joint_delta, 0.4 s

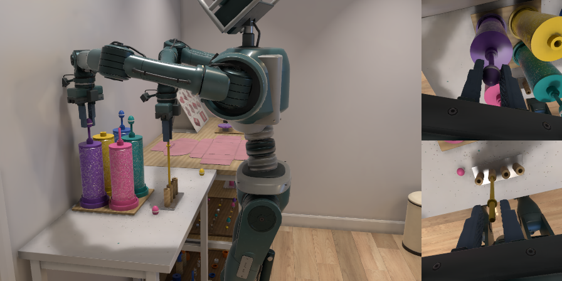R joints 104 16 -101 121 -82 77 -76, 298 -4 246, 0 1 -100, -2 -100 -1, 24. L joints 103 13 -102 65 -74 88 -154, 554 59 299, 0 0 -100, -42 -91 0, 22. Torso joints 493. Base. Camera -74 1303 587, 16 -95 -25, -99 -17 0

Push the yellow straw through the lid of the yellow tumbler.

R494496481500485485503476 L489501496503493488501489 T501 B500500500
